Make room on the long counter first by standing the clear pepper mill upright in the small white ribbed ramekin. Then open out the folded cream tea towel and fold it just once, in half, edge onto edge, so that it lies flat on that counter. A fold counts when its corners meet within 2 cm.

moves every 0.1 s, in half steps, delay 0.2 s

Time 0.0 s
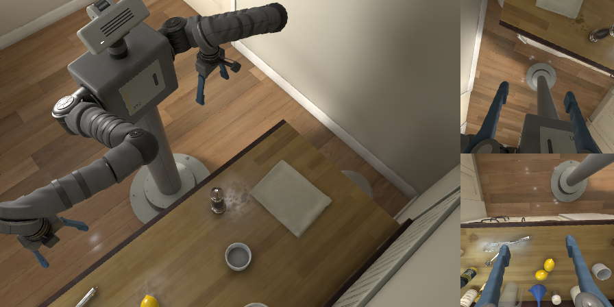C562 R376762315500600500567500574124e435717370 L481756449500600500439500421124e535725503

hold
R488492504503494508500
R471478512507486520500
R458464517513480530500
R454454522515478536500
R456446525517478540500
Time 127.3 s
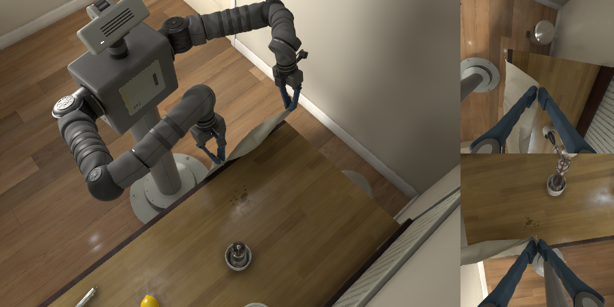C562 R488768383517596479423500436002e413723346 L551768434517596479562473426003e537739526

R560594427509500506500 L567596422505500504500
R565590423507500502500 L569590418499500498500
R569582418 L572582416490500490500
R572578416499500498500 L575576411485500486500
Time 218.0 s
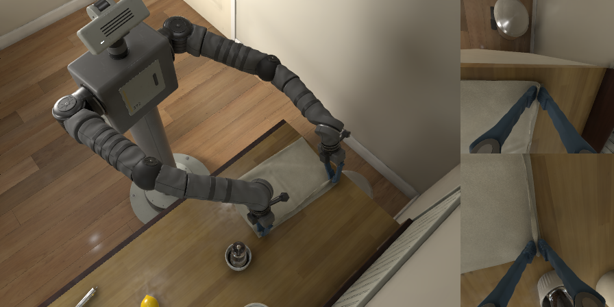C562 R525824341512598484557479420012e436742362 L596824391524591467553459425011e533766482

R502498496 L502500496
R506498491 L506498491
R510494487 L509494486
R512480486 L511480484
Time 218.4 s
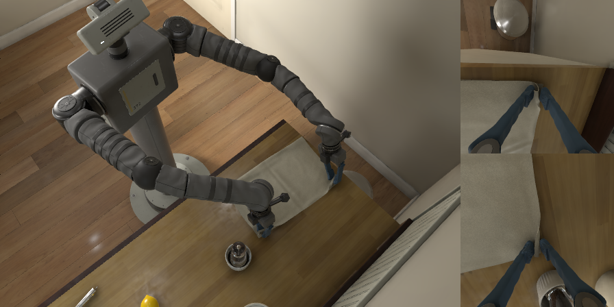C562 R525824341512598484556479420014e437742362 L596824391524591467553459426014e533766481

R508462491500500500521 L508460491500500500521
R496438505 L496436505
R484420519500500500540 L484418522500500500540
R471404537498500501540 L473404540500500500540
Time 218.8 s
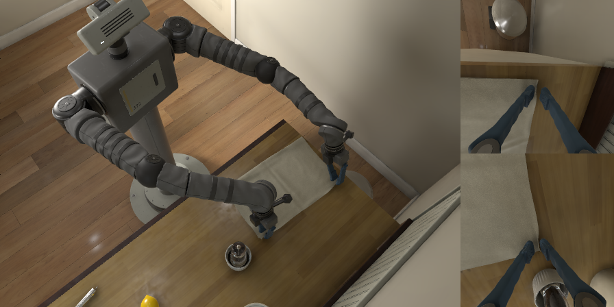C562 R527820339512598484557480420015e438742364 L598820389523591467553459425014e532763477

R466402548500500500521 L466404548500500500540
R472428539 L473430538500500500518
R484460522 L484464522501500502500
R493488508
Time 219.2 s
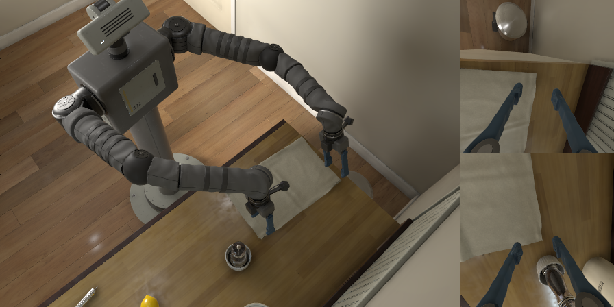C562 R524807344513598483557479420070e433730361 L594806394524591466553459426067e536757487

hold
hold
hold
R494506515500484503500 L491492512504504502504
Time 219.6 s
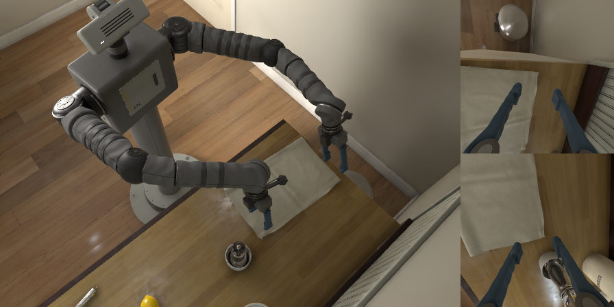C562 R521802347513598483557479420070e431725360 L592802397524591467553459425071e537755490

R488510531499468506503 L482484523508506504509
R484512542500456507503 L475476534511510504500
R483514543500452507500 L474474535511510504514
R481514544502452506500 L475474536512510506500e504482519
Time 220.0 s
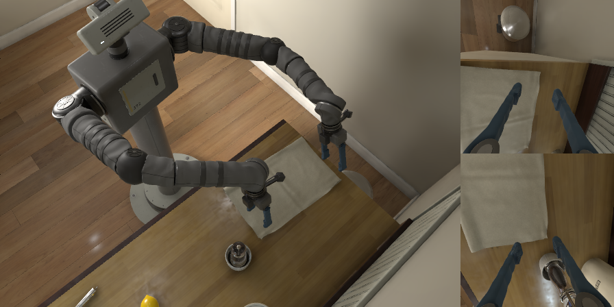C562 R521803349512598484562480425070e430725359 L591801398522592468552461424071e537754491

R479514546503452508500 L473474538512510506510
R482514546503452508500 L473474538512510506500
R481514544502452509500 L473474538512510506505
R482514546500452507500 L475474536513510508500
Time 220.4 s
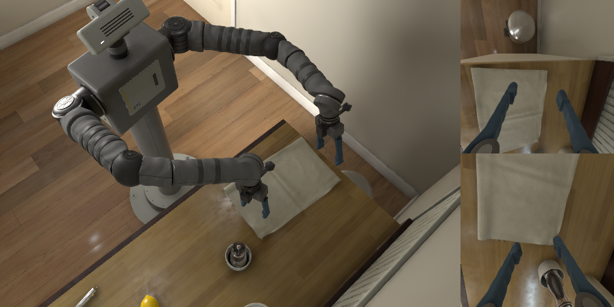C562 R517805357512599489584484448073e428724357 L586796405518595474548468418090e538751495

R481514544500452507500 L474474535513510508504
R481514544502452506500 L473474538512510506500
R479514546503452508503 L473474538512510506505
R481514547503452508500 L473474538512512506500
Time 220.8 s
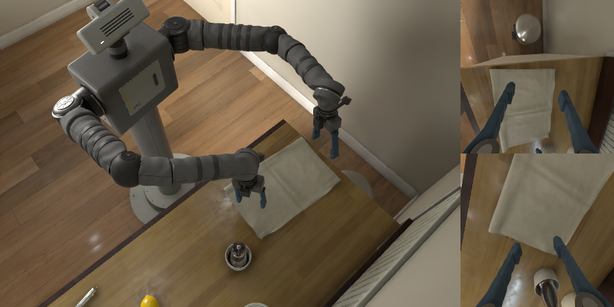C562 R514808365511599492596487473073e427724357 L582791411513597479544476413099e538746498

R481514547502452509500 L474474535512512506505
R482514546500452507500 L475474536512510506500
R481514544500452507504 L473474538512510506505
R481514544500452507500 L473474538513510508500
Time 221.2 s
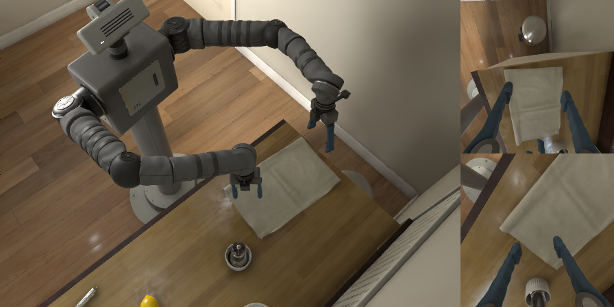C562 R511810372508600496600492501074e426724356 L577787417509598485538483409109e538742501

R481514544503452508500 L472474536513510508505
R479514546503452508500 L475474536512510506500
R479514546502452509500 L475474536512510506504
R481516544500452507500 L475474536512510506500
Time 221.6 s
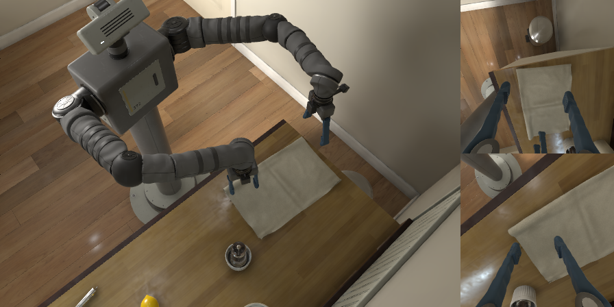C562 R508812380505600498596496529077e427724357 L573783424505600492534491406119e538737504

R483518543500454507500 L475476534510510507500
R484528535502462506500 L480480527509508506500
R486538528501474504500 L486486518
R487544520 L493494510504502502500
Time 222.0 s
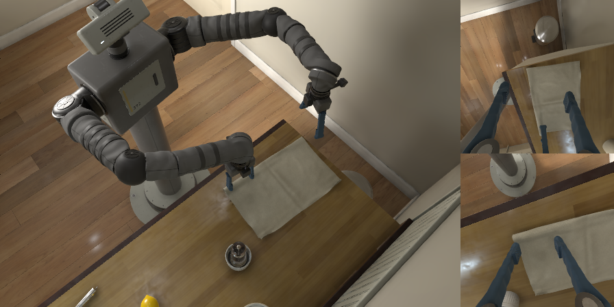C562 R505815387501600500584499554077e429725359 L569778430502600498528497404123e537733506

R491542514 L496496505
R491536512
R491530512
R493522508
